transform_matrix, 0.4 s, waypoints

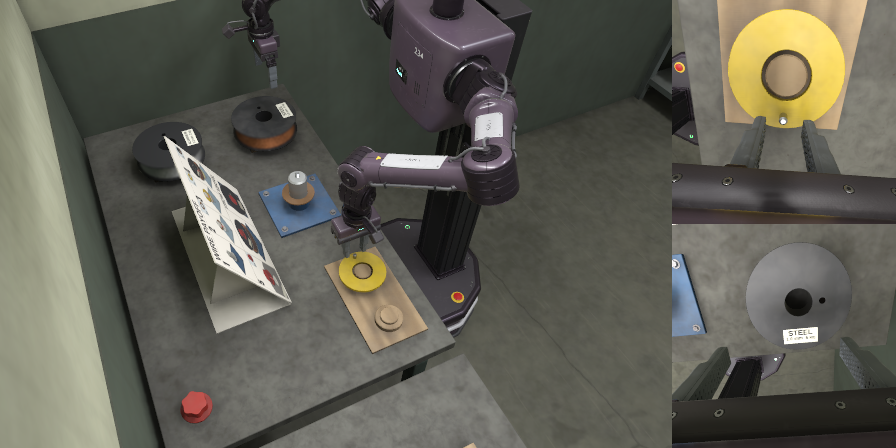R 421 -292 251, 0 0 -100, -1 -100 0, 110. L 406 249 67, 0 0 -100, 100 -1 0, 35. Base. Camera 808 977 1173, -28 -57 -77, -90 43 1
right matrix: 1.000 -0.009 -0.003 0.421 -0.009 -1.000 0.001 -0.292 -0.003 -0.001 -1.000 0.251; gripper: 0.110
left matrix: 0.011 1.000 0.001 0.406 1.000 -0.011 0.001 0.249 0.001 0.001 -1.000 0.067; gripper: 0.035
base: 0.000 0.000 0.000

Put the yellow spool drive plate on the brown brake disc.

right matrix: 1.000 -0.009 -0.003 0.421 -0.009 -1.000 0.000 -0.291 -0.003 0.000 -1.000 0.251
left matrix: 0.005 1.000 -0.002 0.405 1.000 -0.005 0.000 0.249 0.000 -0.002 -1.000 0.045; gripper: 0.000
